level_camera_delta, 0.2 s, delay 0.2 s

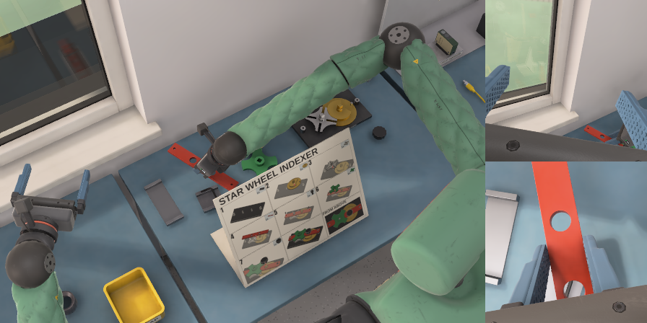R -135 1545 987, -42 85 30, 59 0 81, 35. L -396 1110 689, 6 7 100, 99 10 -7, 110. Base. Camera 1647, -1 84 54, 100 1 0

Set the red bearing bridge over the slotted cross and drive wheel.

R585484550500472500465 L501500500500500500500 B500500500
